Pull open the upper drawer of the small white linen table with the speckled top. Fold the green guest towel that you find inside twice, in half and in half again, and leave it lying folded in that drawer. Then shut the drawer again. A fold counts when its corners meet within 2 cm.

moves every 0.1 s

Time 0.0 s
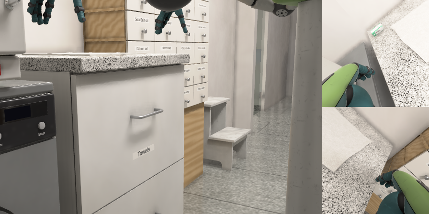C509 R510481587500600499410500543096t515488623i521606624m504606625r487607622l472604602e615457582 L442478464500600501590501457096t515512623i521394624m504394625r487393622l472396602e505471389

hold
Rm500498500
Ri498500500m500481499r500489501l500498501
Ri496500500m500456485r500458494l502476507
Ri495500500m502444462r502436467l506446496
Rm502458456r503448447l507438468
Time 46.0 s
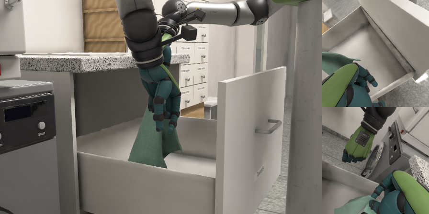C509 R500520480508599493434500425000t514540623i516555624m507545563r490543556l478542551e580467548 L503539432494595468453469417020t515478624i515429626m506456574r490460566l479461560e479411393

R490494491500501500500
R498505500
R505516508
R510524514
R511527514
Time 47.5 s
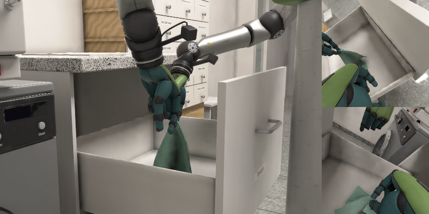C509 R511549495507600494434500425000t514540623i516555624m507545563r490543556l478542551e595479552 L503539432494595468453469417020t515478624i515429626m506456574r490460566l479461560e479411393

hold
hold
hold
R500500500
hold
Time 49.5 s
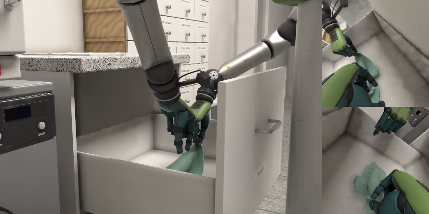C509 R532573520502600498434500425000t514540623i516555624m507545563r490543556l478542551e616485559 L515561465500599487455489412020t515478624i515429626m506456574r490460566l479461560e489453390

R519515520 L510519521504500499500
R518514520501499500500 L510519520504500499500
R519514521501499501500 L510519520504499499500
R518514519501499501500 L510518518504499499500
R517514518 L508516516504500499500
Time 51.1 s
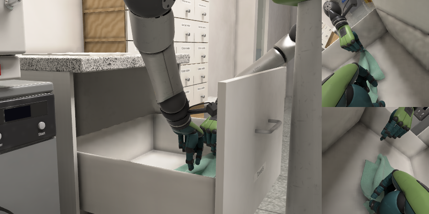C509 R547586537499600500436500423000t514540623i516555624m507545563r490543556l478542551e627486562 L523576482503600498455500411020t515478624i515429626m506456574r490460566l479461560e497473400

R500500500e486484515
Re486485512
Re485486511
Re485486509
Re485487508
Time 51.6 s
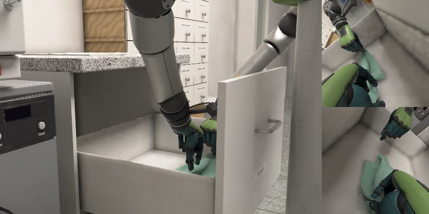C509 R548586537499600500436500423000t514540623i516555624m507545563r490543556l478542551e619478569 L523576482503600498455500411020t515478624i515429626m506456574r490460566l479461560e497473400

Re485488506
Re485488505
Re487490503
hold
hold
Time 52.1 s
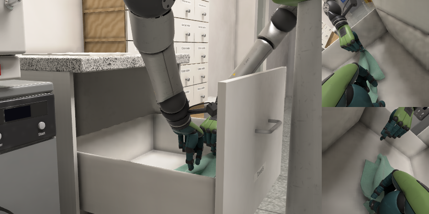C509 R548586537500600500436500423000t514540623i516555624m507545563r490543556l478542551e613473571 L523576482503600498455500411020t515478624i515429626m506456574r490460566l479461560e497473400

hold
hold
L502503505
L506509513500499500500
L509512520500499501500
L510513522
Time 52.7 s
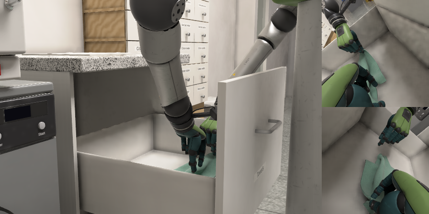C509 R548586537500600500436500423000t514540623i516555624m507545563r490543556l478542551e613473571 L526580488503600498456500410020t515478624i515429626m506456574r490460566l479461560e500478403

L510513523501499501500
L510511523
L510508522501499501500
L509507522
L509509521500499501500
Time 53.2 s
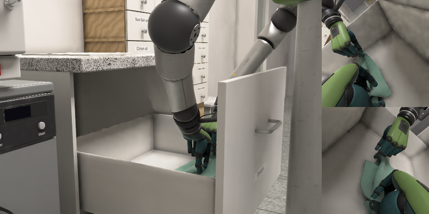C509 R548586537500600500436500423000t514540623i516555624m507545563r490543556l478542551e613473571 L531585499502600500457500410020t515478624i515429626m506456574r490460566l479461560e508488411

L509513521
L508518517501499501500
L506522513
L504521508
L502518503
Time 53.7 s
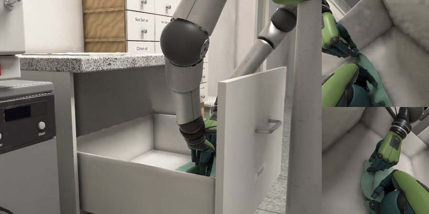C509 R548586537500600500436500423000t514540623i516555624m507545563r490543556l478542551e613473571 L535596508501600500459500409020t515478624i515429626m506456574r490460566l479461560e513494421

L500513501
L500506500
L500502499
L500501499t500499500
hold
Lt500499500
hold
Lt500499500
hold
Lt500494500i500505500
L501502501
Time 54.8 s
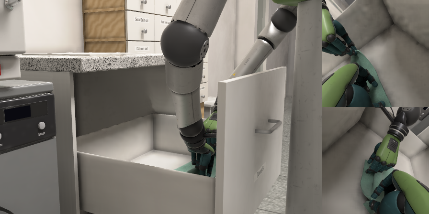C509 R548586537500600500436500423000t514540623i516555624m507545563r490543556l478542551e613473571 L535598508500600500459501409019t515477625i515430626m506456574r490460566l479461560e513495423

Li500506500
L501502501t500495500i500506500
L501502501t500495500i500506500
L501502501t500495500i501506500
L500502500t500495500i501507500
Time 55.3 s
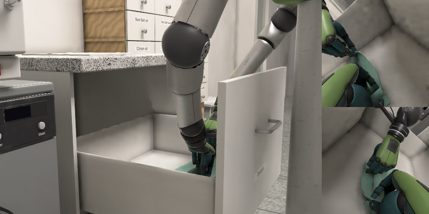C509 R548586537500600500436500423000t514540623i516555624m507545563r490543556l478542551e613473571 L536598509500600501459501409008t515470625i515437626m506456574r490460566l479461560e514495424

L500502500t500495500i501507500
L501502501t500494500i501507500
Lt500494499i501508499
L501503500t500493500i501508499
Lt500496499i500505499
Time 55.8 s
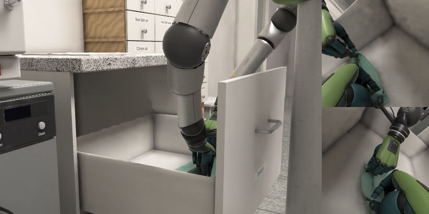C509 R548586537500600500436500423000t514540623i516555624m507545563r490543556l478542551e613473571 L536598510500600501459501409001t515467625i516444627m506456574r490460566l479461560e514496425

L500502499t502480494i503519493m500500498r500500498l500499499
Lt504464484i507534483m500500497r500500497l500500497
Lt507457477i510541474m500500497
L500501499i509540474m500500497r500500497l501500497
Li509540474m500500497r500500497
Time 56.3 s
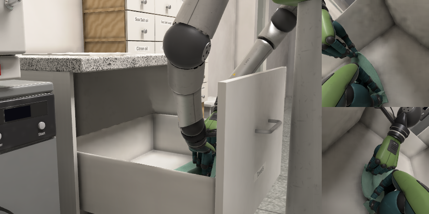C509 R548586537500600500436500423000t514540623i516555624m507545563r490543556l478542551e613473571 L536598510500600501459501409000t514463625i516448626m506456571r490460563l479461557e514496425

Lm500500497r500500497l501499498
Lm500500497r500500497l500500498
Lm500500497r500500497l500500498
Lm500500497l500500498
Lm500500497r500499498l500499498
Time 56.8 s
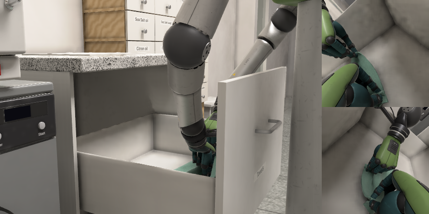C509 R548586537500600500436500423000t514540623i516555624m507545563r490543556l478542551e613473571 L536598510500600501459501409000t514463625i517448626m506456566r491460559l479460553e514496425

Lm500500497
Lm500499498r499499498l500499499
Lm500499498r499499499l500499499
hold
Lr500498499l500499499
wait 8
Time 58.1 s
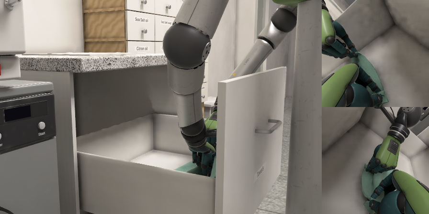C509 R548586537500600500436500423000t514540623i516555624m507545563r490543556l478542551e613473571 L536598510500600501459501409000t514463625i517448626m506455563r490457556l478458551e514496425

R499497496 L499493496499501501500
R498494493 L497484493
R497492490 L496478491500502500500
R497492489 L495477490500503500500
R496491488 L494478488500503500500
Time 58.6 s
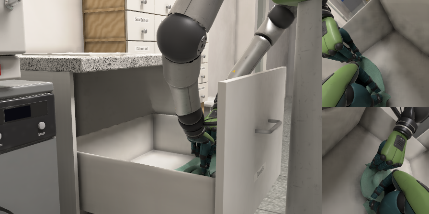C509 R547583533500600500436500423000t514540623i516555624m507545563r490543556l478542551e610470572 L534589507499600500456500410000t514463625i517448626m506455563r490457556l478458551e511493418

R496491489 L494479487500503500500
R497493491500499499500 L494482487499503500500
R498495493 L494485490
R500497496 L496491494500501499500
L499497498
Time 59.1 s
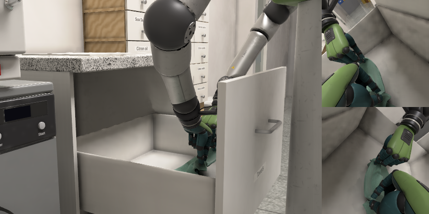C509 R545579529500600500437501423000t514540623i516555624m507545563r490543556l478542551e606466573 L531580501500600500452500412000t514463625i517448626m506455563r490457556l478458551e506486411

hold
hold
hold
hold
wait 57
R497491493 L498491494
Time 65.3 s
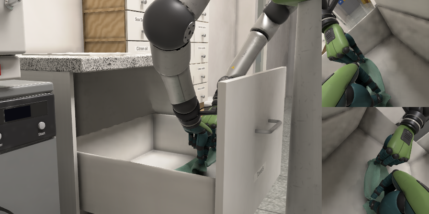C509 R545579529500600500437500423000t514540623i516555624m507545563r490543556l478542551e606466573 L532580501500600500452500412000t514463625i517448626m506455563r490457556l478458551e505486411

R495481486 L495481487
R494473482 L492474482
R495469480499501500500 L492469480500501500500
R496467480 L493467480
R497466481 L494466482
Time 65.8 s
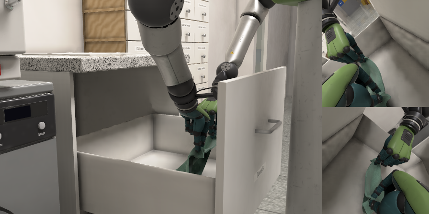C509 R543567520500600500436500423000t514540623i516555624m507545563r490543556l478542551e593450575 L528567492500600500451500413000t514463625i517448626m506455563r490457556l478458551e499475400

R498465483 L497465483
R499464485499500499500 L498463485499501499500
R501463488498500498500 L499463488499501498500
R502463490497500497500 L500463490499500497500
R503463491497499497500 L502462491498500497500
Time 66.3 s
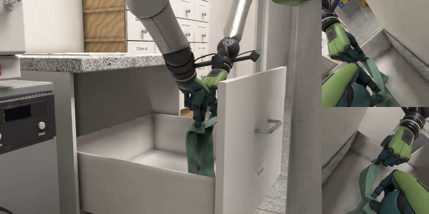C509 R543544512502600497436500423000t514540623i516555624m507545563r490543556l478542551e584429574 L527545484502600499451500413000t514463625i517448626m506455563r490457556l478458551e491459392

R504464493497499497500 L504463493498500498500
R505467495498500497500 L505467496499500498500
R504471497498500497500 L505471497499500498500
R503478498498500498500 L503477498499500498500
R503485499 L503484499
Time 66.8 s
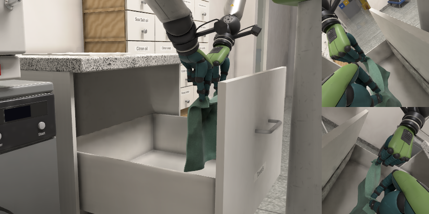C509 R545528509507600494436500423000t514540623i516555624m507545563r490543556l478542551e584413575 L530528481505600497451500413000t514463625i517448626m506455563r490457556l478458551e486446390

R502492499499500499500 L501492499
R500498499 L500499500
R497508501 L498509501
R496517502 L496517502
R494524504 L494524503
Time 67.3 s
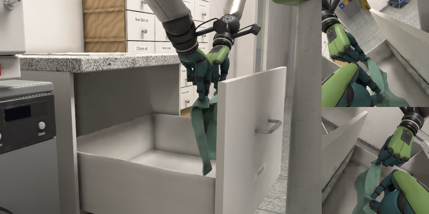C509 R545528509508599493436499423000t514540623i516555624m507545563r490543556l478542551e584415575 L530528481506600496451500413000t514463625i517448626m506455563r490457556l478458551e486447390

R492527505 L493527504
R491528505 L492528505
R490528506501500501500 L490528506501500501500
R489527507502500502500 L488527506501500502500
R487526507503500503500 L487526507501500503500e508518505
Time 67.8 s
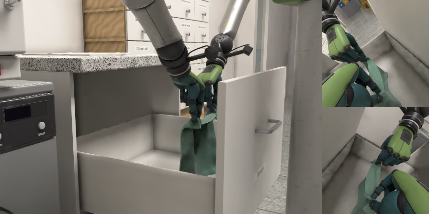C509 R540543512507600493436500423000t514540623i516555624m507545563r490543556l478542551e585431575 L525543484505600497451500413000t514463625i517448626m506455563r490457556l478458551e489457394

R486525507502500503500 L487525508502500503500
R487525507502500503500 L487525507502500503500
R487526509503500503500e505528495 L486525508501500503500
R486525508 L486525508501500503500
R486525508502501502500 L486525508502500503500
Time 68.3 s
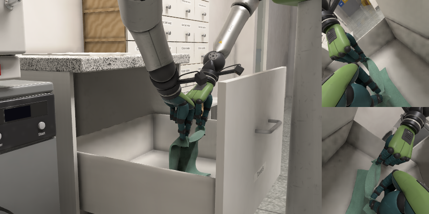C509 R532559516502600498436500423000t514540623i516555624m507545563r490543556l478542551e587446571 L516559488500600500451500413000t514463625i517449626m506455563r490457556l478458551e492466398

R486525508502501503500 L487525507502500503500
R487525507502500503500 L487525507501500503500
R488523507502500503500e509529489 L488523507501500503500
R490519506502500502500e508525489 L490519505501500502500
R494514505e506519491 L492514504501500502500
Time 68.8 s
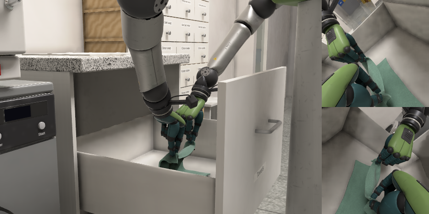C509 R525571520498600501436499423000t514540623i516555624m507545563r490543556l478542551e591462565 L510571492495600502451500413000t514463625i517449626m506455563r490457556l478458551e494473404

R496507502501500501500e504510495 L496508502
hold
R500500500
hold
hold
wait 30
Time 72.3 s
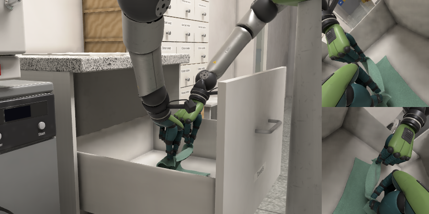C509 R524573521497600502436500423000t514540623i516555624m507545563r490543556l478542551e592465564 L508574493494600503451499413000t514464625i517449626m506455563r490457556l478458551e494474405

R504512497501499501500 L505511497500499499500
R508525495501498501500 L510522495500497499500
R510530493501498501500 L514528493500497499500
R510529493501498501500e514529481 L513528493500497499500
R510529492e516530478 L512528493499498498500
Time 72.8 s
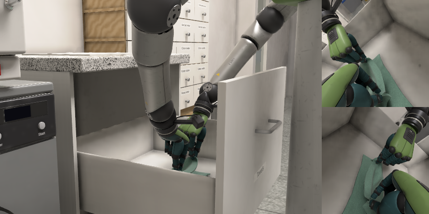C509 R527583519496600503438500421000t514540623i516555624m507545563r490543556l478542551e597476557 L513583491495600503454500411000t514464625i517449626m506455563r490457556l478458551e499480407

R510528494e515528476 L512526494498500497500
R508523495e512523478 L509521495499500497500
R507517496e509516482 L507516496499500498500
R504509498e505509490 L504509497
R501503499
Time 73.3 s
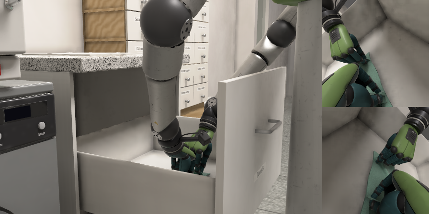C509 R532596516496600503439500421000t514540623i516555624m507545563r490543556l478542551e603487547 L518595488500600500455500411000t514464625i517449626m506455563r490457556l478458551e504485411

L499500500
hold
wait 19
Rt506533482i507467480 Lt506459478i508538476
Rt504519491i504480490m500500502r500499502l500500501 Lt504473487i504523487m500501503r500501502l500501501
Rt501494500i500504499m500499507r500498506l500499503 Lt502501498i500495499m500502507r500502507l501501503
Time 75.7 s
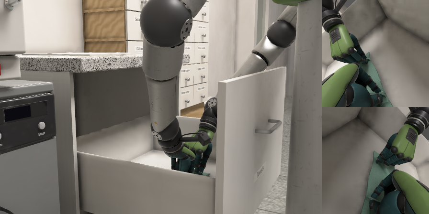C509 R532596516495600503439500421000t514540623i516555624m507545564r490542557l478542552e603487547 L518595488500600500455500411000t514464625i517448626m506456564r490458557l478459551e504485411

Rt501478502i499520501m500497508r500497507l501498505 Lt501518500i498475501m500501507r500502506l501502507
Rt501475502i499523501m500499508r500499507l500499504 Lt501521500i498474500m500500506l500501505
Lt501520500i498477499m500500502r500500502
Rt500492500i500507500m499501503r500500502l500500502 Lt500508500i499493499m500500502r500500502l500500502
Rt500499500i499500500r500500502 Lt500501500m500500503r500500502
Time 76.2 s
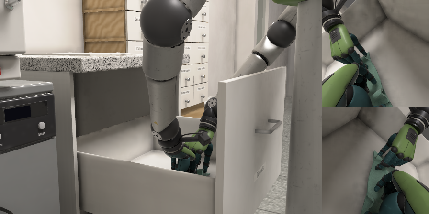C509 R532596516495600503439500421030t515516624i515578625m506543573r490540565l478540557e603487547 L518595488500600500455500411031t515485624i515421625m506457571r490459564l478460558e504485411

Ri500499500 Li500502500r500500502
Rl500500502 Lr500500502l500500501
Li500501500m500500501
hold
Rl501499501 Ll501501501
hold
R499498500 L500497500
R499490500 L499486499
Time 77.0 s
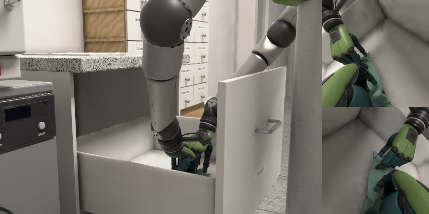C509 R531596515495600503439500421029t515516624i515577625m506543574r490540566l479539560e603487547 L518595488500600500455500411029t515483624i515423625m506457574r490460566l479461560e504485410

R498481500 L498475498
R495477500500499500500 L495469496
R492477499500497499500 L492468493501501500500
R490482498499493498500 L487469488501502501500
R488488498498490497500 L484472485501502502500
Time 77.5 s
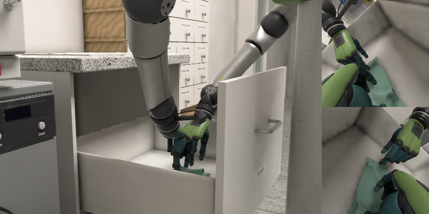C509 R528585515496600503443500418029t515516624i515577625m506543574r490540566l479539560e599478556 L514578484499600501454500411029t515483624i515423625m506457574r490460566l479461560e496473402

R488491498499490497500e492503488 L483475485501502502500
R490493498499491498500 L485479486501502502500
R492496499499493499500 L488484488
R493497499499495499500 L491489492500501500500
R496498499 L495495496500501500500
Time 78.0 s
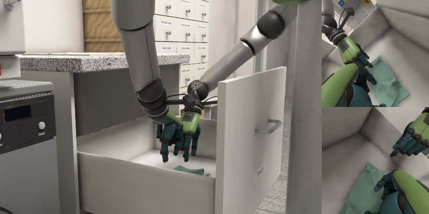C509 R523581514499600500455500410029t515516624i515577625m506543574r490540566l479539560e594479550 L507568478496600503451500413029t515483624i515423625m506457574r490460566l479461560e490461396

hold
hold
R501499501e503502501
R504490506499500501500e512500513
R508479511498501502500e520495527
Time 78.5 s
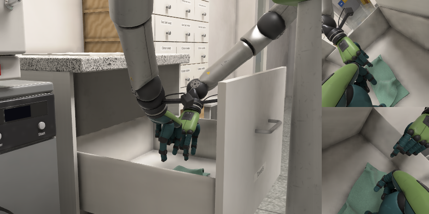C509 R524579515499600499457499410029t515516624i515577625m506543574r490540566l479539560e596479552 L506568477496600503451500413029t515483624i515423625m506457574r490460566l479461560e490461396

R514471519496502504500e531492538
R521469524492504506500e542492540 L500500501
R526471528490506508500e551495535 L502504506500499500500
R529473529490507509500e558499527 L505509512
R532477529489508509500e561502518 L506512516499498499500
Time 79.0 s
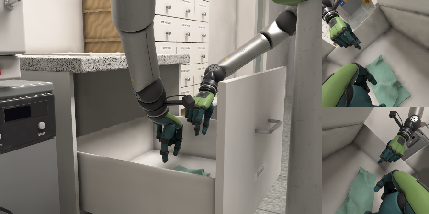C509 R533565526488599489451484414029t515516624i515577625m506543574r490540566l479539560e620476571 L507569479496600503451500413029t515483624i515423625m506457574r490460566l479461560e491464398

R533480530489509508500e561503511 L506512517499498499500
R535483529490509508500e560503504 L506512517500498499500
R537484527490510509500e559502499 L506513516500498499500
R538486526491510509500e557500494 L506513517499497500500
R540487526491511508500 L506512518499497500500
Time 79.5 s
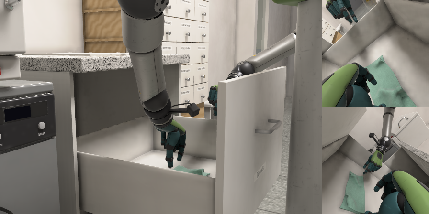C509 R553553543467591474441459430029t515516624i515577625m506543574r490540566l479539560e653476573 L511577489498600501456500410028t515483624i515423625m506457574r490460566l479461560e495474404

R540489523492511508500 L506512517500498499500
R539491520493511507500 L506512516500498499500
R535492516494510506500 L506512516
R530494512495508505500 L505511515499498500500
R524496509497506504500 L504509512499498499500
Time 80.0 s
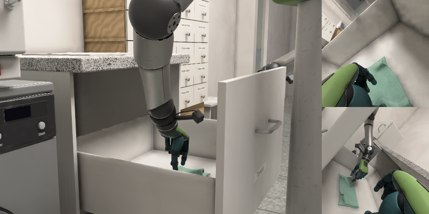C509 R572547553451583471436444448029t515516624i515577625m506543574r490540566l479539560e676473567 L514583498499600500459500409028t515483624i515423625m506457574r490460566l479461560e499482412

R518498506498505503500 L503506509
R509499503 L501503504
hold
R500500500 L500500500
hold
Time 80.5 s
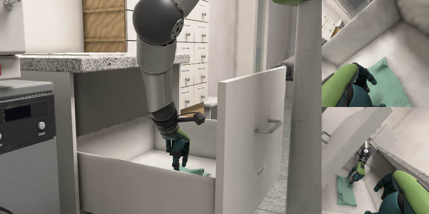C509 R577546554448581472435441452029t515516624i515577625m506543574r490540566l479539560e681472565 L515585501500600500460500408028t515483624i515423625m506457574r490460566l479461560e500484414

L501502501
L501510503
L501519505
L501524505
L501523503
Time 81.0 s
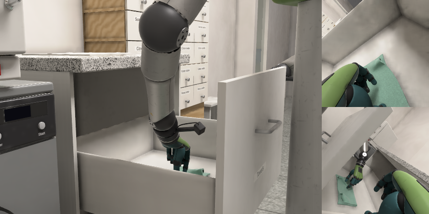C509 R577546554448581472435441452029t515516624i515577625m506543574r490540566l479539560e681472565 L515593503500600500460500408028t515483624i515423625m506457574r490460566l479461560e503488419

L501519502
L500514501
L499508500
L500505499
L500504498t499498500
